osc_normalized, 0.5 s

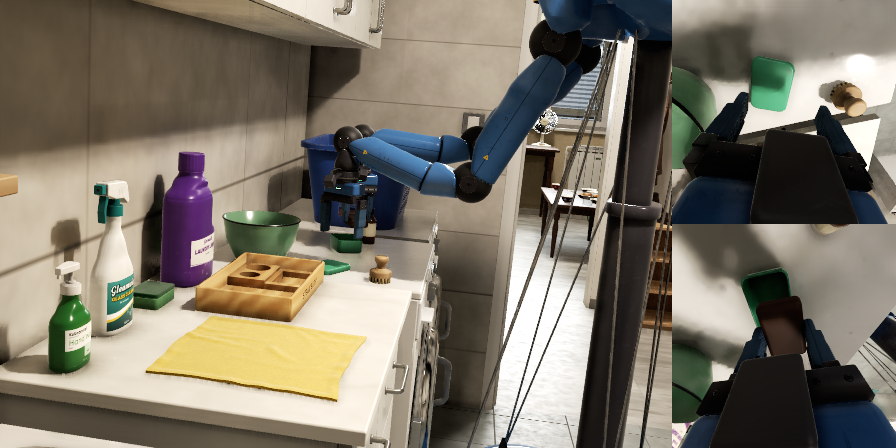R 603 24 101, 0 0 -100, -78 -62 0, 54. L 546 260 107, 0 0 -100, -97 23 0, 94. Base. Camera -199 2039 479, 39 -90 -18, -91 -40 7

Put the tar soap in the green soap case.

[0.000, 0.000, 0.000, 0.000, 0.000, 0.000, -0.04, 0.000, 0.000, 0.000, 0.000, 0.000, 0.000, -1.00, 0.050, 0.001, 0.026]
